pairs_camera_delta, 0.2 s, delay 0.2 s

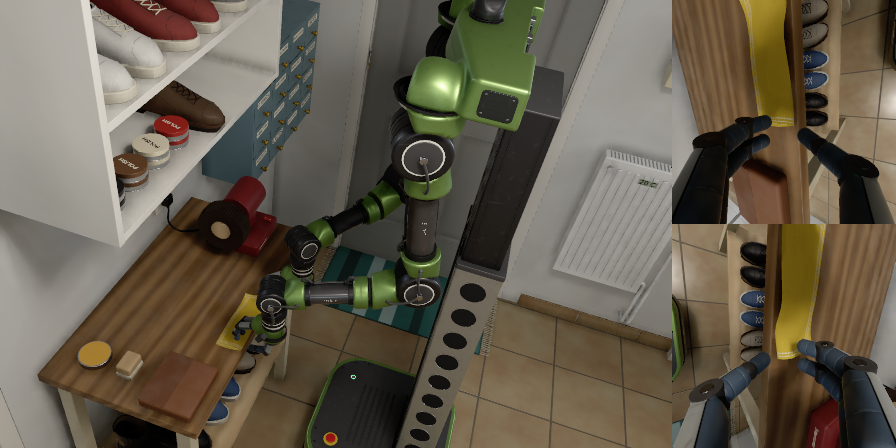R -184 208 1757, -66 53 53, -74 -56 -37, 29, tips 0 -23 145, 12 23 146, -12 22 147. L -237 309 1629, -59 39 71, 64 76 11, 28, tips 0 23 145, 12 -22 147, -12 -22 146. Camera 1358, 11 -76 -65

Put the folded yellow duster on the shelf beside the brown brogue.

R: position x=-9 y=+10 z=+10 rotation rx=+0.0 ry=+0.0 rz=-0.1 grip=+17 thumb thumb_x=+0 thumb_y=-10 thumb_z=+0 index index_x=+0 index_y=+9 index_z=+0 middle middle_x=+0 middle_y=+10 middle_z=+0 | L: position x=-7 y=+8 z=+14 rotation rx=+0.0 ry=+0.0 rz=-0.1 grip=+16 thumb thumb_x=+0 thumb_y=+10 thumb_z=+0 index index_x=+0 index_y=-10 index_z=+0 middle middle_x=+0 middle_y=-9 middle_z=+0
